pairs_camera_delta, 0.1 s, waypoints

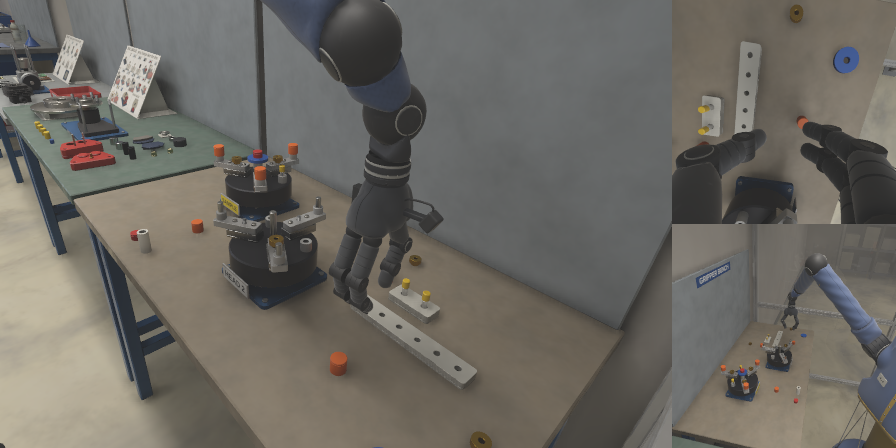R 56 94 632, -6 87 49, -67 33 -67, 45, tips 0 -35 176, 15 33 178, -15 34 178. Base. Camera 540, 5 -88 -48

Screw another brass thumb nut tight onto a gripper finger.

position x=+21 y=+20 z=-14 rotation rx=+0.3 ry=-5.6 rz=-3.6 thumb thumb_x=+0 thumb_y=+0 thumb_z=+0 index index_x=+0 index_y=+0 index_z=+0 middle middle_x=+0 middle_y=+0 middle_z=+0 | base forward=+0 left=+0 turn_left=+0.0
